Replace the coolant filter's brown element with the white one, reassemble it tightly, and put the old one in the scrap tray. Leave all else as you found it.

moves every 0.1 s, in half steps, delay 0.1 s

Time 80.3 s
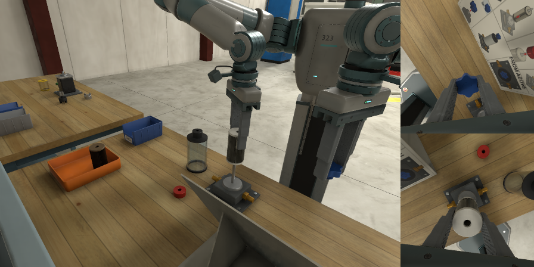C527 R529590399501600500478500598052e479490459 L566572345500600500410500457040e650490344

R502588502
R500566502
R500546502
R502524502
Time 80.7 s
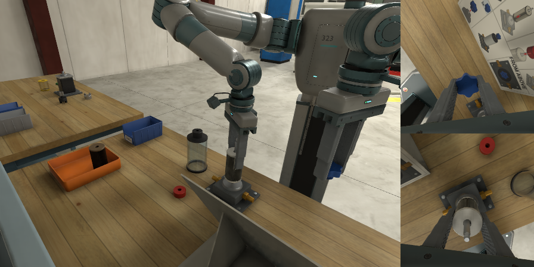C527 R528604399501600500478500598052e477500456 L566572345500600500410500457040e650490344

R502510502500500502526
hold
hold
hold
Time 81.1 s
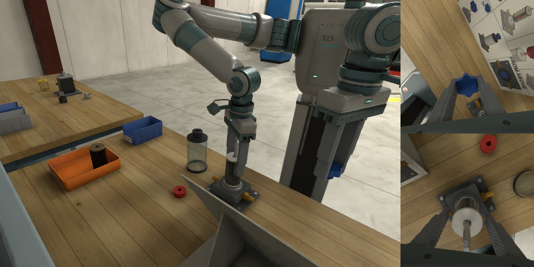C527 R528607399500600500478500598078e477501455 L566572345500600500410500457040e650490344

hold
hold
R502466502
R502438502
R498414500
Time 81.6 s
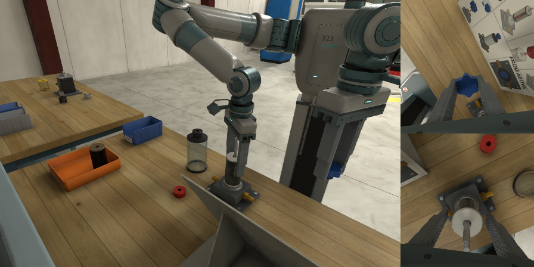C527 R528604399500600500478500598078e477499457 L566572345500600500410500457040e650490344

R488416502500500500488e498456529
R458440500e491472540
R427474498500500500500e484496547
R401512498e479520549
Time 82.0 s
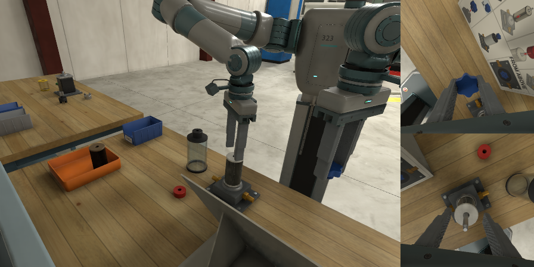C527 R524592399500600500478500598066e476494464 L566571345500600500410500457040e650490344

R391538497e480534543
R389560497e482544533
R393570497e485552524
R399580498e485568520
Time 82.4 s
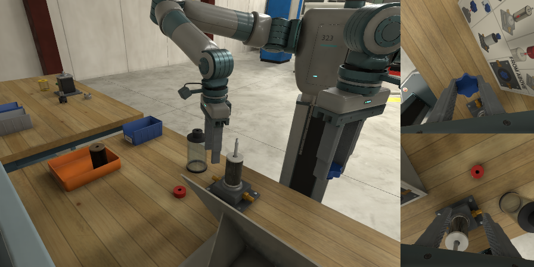C527 R505599398501600500478500598066e472500471 L566572345500600500410500457040e650490344

R407586497e488572514
R419594499e492566503
R435594499
R460582500
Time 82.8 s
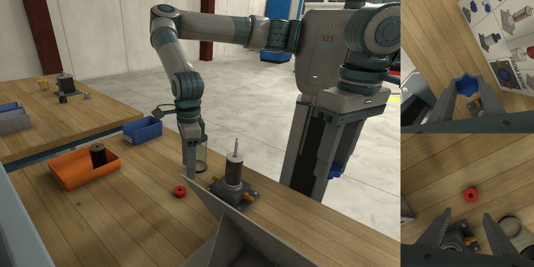C527 R490614398501600501478500598066e471511473 L566572345500600500410500457040e651490344

R480562499
R496536501
hold
hold
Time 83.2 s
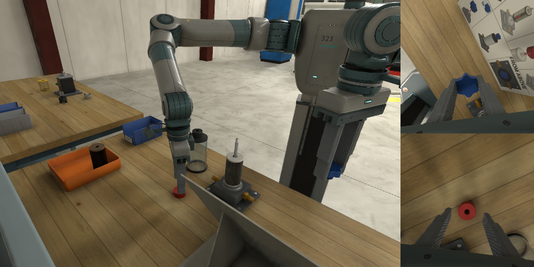C527 R485625398500600500478500598066e471516471 L566572345500600500410500457040e651490344

hold
R504516499
R504532499
R504542499
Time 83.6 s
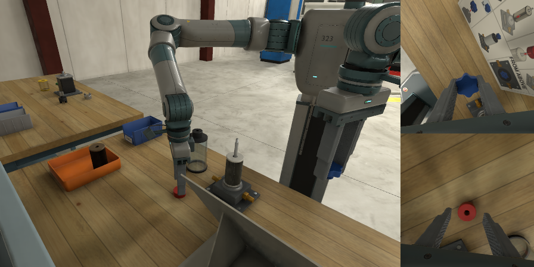C527 R486627398500600500478500598066e471517470 L566572345500600500410500457040e651490344

R504536499
R502524502
hold
hold
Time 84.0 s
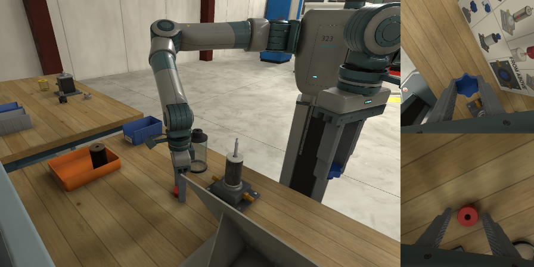C527 R486633398500600500478500598066e471520469 L566572345500600500410500457040e651490344

hold
R502496500500500500460
R502496500500500500460
R502496500500500500460
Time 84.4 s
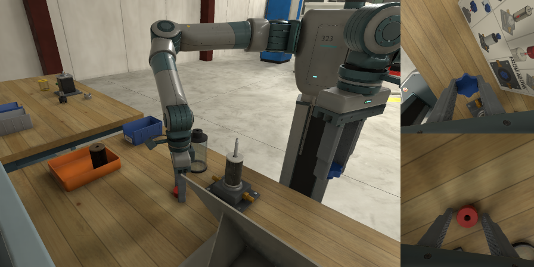C527 R486633398500600500478500598041e471520469 L566572345500600500410500457040e651490344

R504498501500500500490
R504492501500500500490
R504468501500500500490
R502440500e499468508
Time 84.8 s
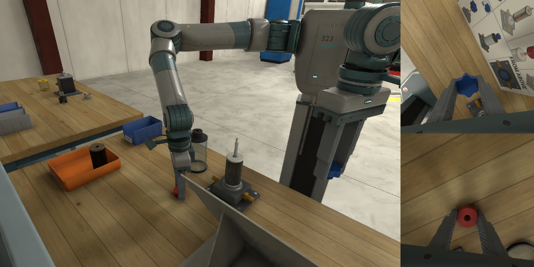C527 R486632398500600500478500598041e471520469 L566572345500600500410500457040e651490344

R500424500
R500424500
R502446502
R502470500
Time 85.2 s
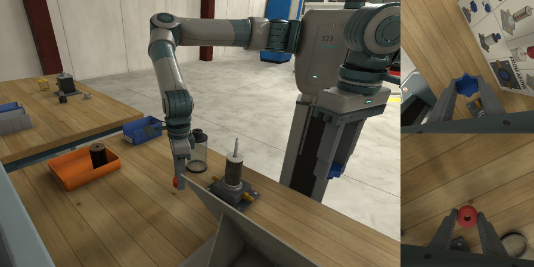C527 R486620398500600500478500598041e470513472 L566572345500600500410500457040e651490344

hold
hold
hold
hold
R508468501
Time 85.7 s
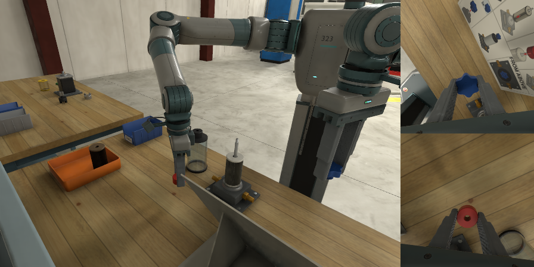C527 R486619398500600500478500598041e470513473 L566572345500600500410500457040e651490344

R514438502
R531408502
R547396504e503452506
R565392503e506448497
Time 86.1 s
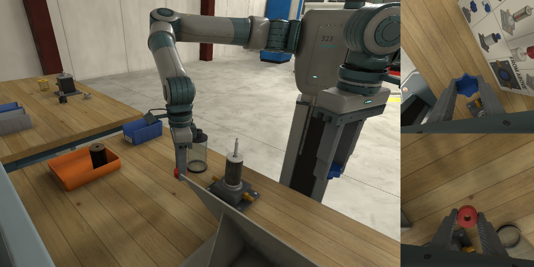C527 R488609398500600500479500598041e470508475 L566572345500600500410500457040e651490344

R577394503e509446491
R589400504
R596406505
R602414506
